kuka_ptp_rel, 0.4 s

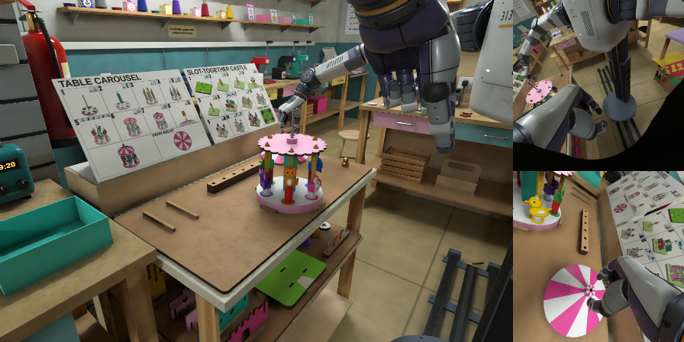R joints 73 76 -104 57 147 -45 -78, 500 -618 131, 0 0 -100, 87 49 0, 27, tips 15 18 124, 15 76 125, 6 44 74, -10 40 66, -21 40 60. L joints 97 63 -90 94 134 -110 -72, 400 317 386, -29 17 -94, 50 87 0, 6, tips 15 -32 124, 15 -62 125, 7 -43 74, -10 -40 66, -21 -39 59. Torso joints 805. Base. Camera 573 621 471, 4 -92 -39, -100 -5 0

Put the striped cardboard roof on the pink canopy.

R: PTP_REL {A1 0.07, A2 -0.05, A3 -0.04, A4 0.04, A5 -0.13, A6 0.04, A7 0.14}
R: GRIP(27.2)
L: PTP_REL {A1 -0.05, A2 -0.04, A3 -0.02, A4 -0.19, A5 -0.04, A6 -0.06, A7 -0.15}
SET_base({forward -35.9, left -48.1, turn_left 4.12})
